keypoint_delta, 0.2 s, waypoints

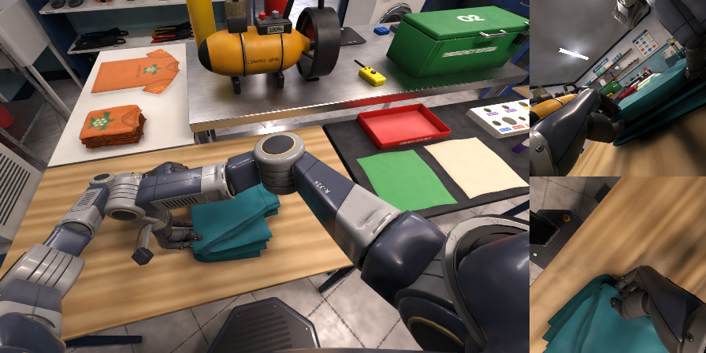R -187 587 219, 70 69 21, -66 73 -19, 2, tips 17 43 123, 21 61 125, 3 59 125, -13 56 123, -28 55 109. L -243 594 403, 70 69 20, -66 72 -19, 2, tips 18 -44 122, 22 -62 126, 4 -60 125, -13 -55 122, -27 -55 109. Base. Camera 1441, 0 81 59, 100 0 0

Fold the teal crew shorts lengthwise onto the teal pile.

R500500499497503499503496501t502523488i499483493m501492496r501498499l500500500 L500500500502497501496503500t501479489i498520492m501508496r500501500l500500500 B500500500
